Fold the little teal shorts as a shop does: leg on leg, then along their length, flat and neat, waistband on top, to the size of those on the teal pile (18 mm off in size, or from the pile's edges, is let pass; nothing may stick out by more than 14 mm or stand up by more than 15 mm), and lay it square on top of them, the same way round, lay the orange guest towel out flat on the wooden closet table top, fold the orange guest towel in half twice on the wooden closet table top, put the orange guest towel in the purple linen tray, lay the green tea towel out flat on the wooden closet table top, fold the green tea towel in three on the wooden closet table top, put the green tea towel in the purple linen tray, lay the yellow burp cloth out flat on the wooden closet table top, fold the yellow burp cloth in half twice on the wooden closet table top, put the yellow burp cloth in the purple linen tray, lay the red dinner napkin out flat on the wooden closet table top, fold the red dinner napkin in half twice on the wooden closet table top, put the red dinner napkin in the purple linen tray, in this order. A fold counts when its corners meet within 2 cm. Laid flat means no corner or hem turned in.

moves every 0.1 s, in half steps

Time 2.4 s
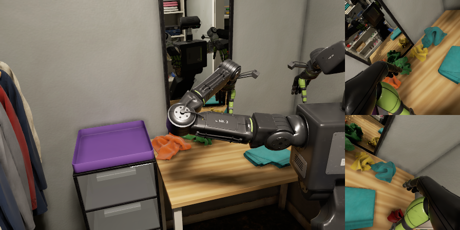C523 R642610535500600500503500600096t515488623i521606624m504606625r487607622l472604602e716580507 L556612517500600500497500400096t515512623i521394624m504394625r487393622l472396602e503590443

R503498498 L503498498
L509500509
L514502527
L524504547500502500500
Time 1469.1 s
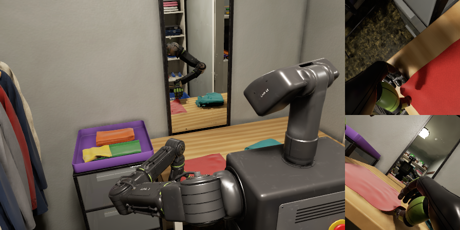C523 R564687496467570564468428562025t515527624i521567625m504567625r487566622l472567609e661649438 L507687480564576514574435516032t515476624i521430625m504430625r487429621l472427609e457639411

R500494500t500490500i500509500m500510500r500510500l500511500 L495496496
R500494497r500507500l500509500 L494496495m500498500r500498500l500498500
R504494492 L491498494
R508496487t500498500 L488498494i500499500r500499500l500499500
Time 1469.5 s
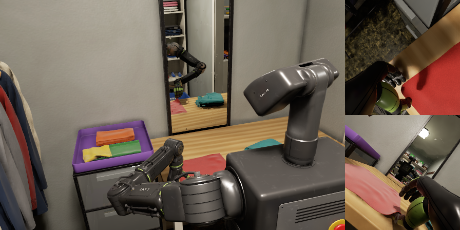C523 R565687495467570564468428562039t515519624i521574625m504574625r487574622l472577609e661649438 L505687479564576514574435516037t515479624i521427625m504427625r487427621l472425609e456639410

R510498480 L487498492
R511496477 L485498493t500501500m500499500r500499500l500499500
R512496476 L484498495
R514498475e512494493 L482496493t500501500i500499500r500499500l500499500
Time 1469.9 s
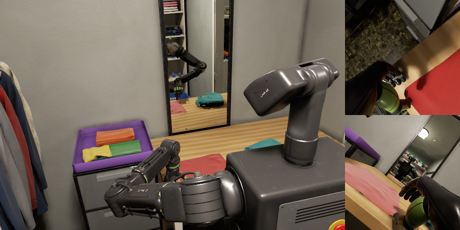C523 R567686490467570564468428562040t515519624i521574625m504574625r487575622l472577609e664649435 L501687478564576514574435516038t515480624i521427625m504426625r487426621l473424609e454638408

R512496476 L485496493
R510494480 L485498493
R508494484 L486496495
R506492488 L489492495500500503500
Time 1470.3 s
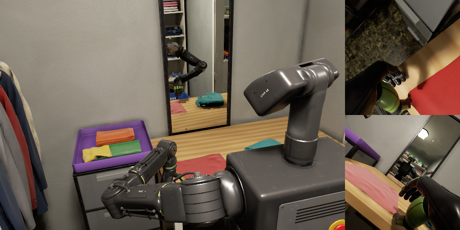C523 R569686487467570564468428562040t515519624i521574625m504574625r487575622l472577609e667648434 L498687477564576514574435516039t515480624i521426625m504426626r487425621l473423609e452637406

R505482489 L492482496498500507500
R504472492 L492472496497500510500
R505464494 L490462497500500510500
R504462495 L490458497499500508500
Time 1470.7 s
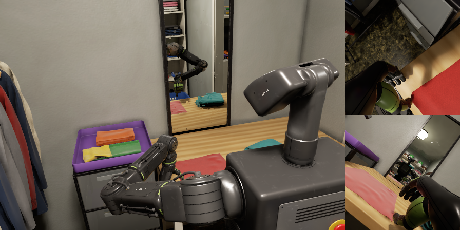C523 R570680485467570564468428562040t515519624i521574625m504574625r487575622l472577609e668646434 L496681476559580513578440517039t515480624i521426625m504426626r487425621l473423609e452635408

R501464494 L493464498498500507500
R500472497 L498472497499500506500
hold
R499494498
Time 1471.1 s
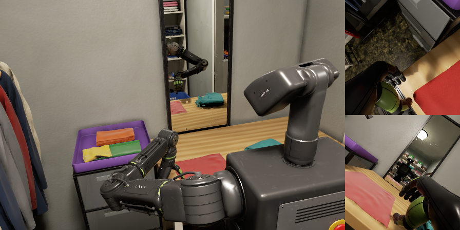C523 R570675485467570564468428562040t515519624i521574625m504574625r487575622l472577609e670644434 L495676476556582512580443517039t515480624i521426625m504426626r487425621l473423609e451632409

L499498498
hold
R502498499
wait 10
L502498499
